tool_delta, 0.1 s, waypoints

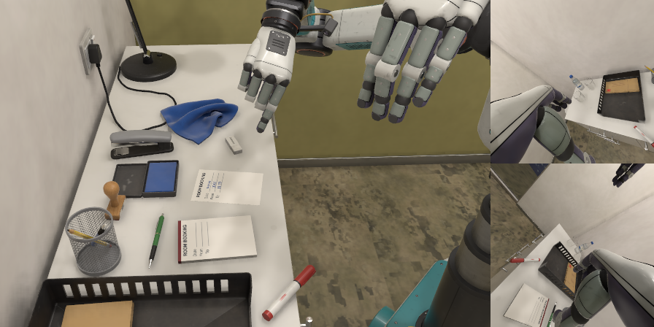R 27 455 691, -30 95 -12, -5 -14 -99, 48, tips 15 2 122, 15 94 121, 6 36 87, -9 31 78, -18 32 71. L 154 242 429, 0 100 0, 68 0 73, 93, tips 15 10 122, 21 -103 119, 4 -105 123, -13 -106 119, -28 -102 98. Camera 724, 0 63 78, 100 0 0

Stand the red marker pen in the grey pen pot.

R513514513496497491496t500502500i500496501m500500500r500499499l501501501 L500500500
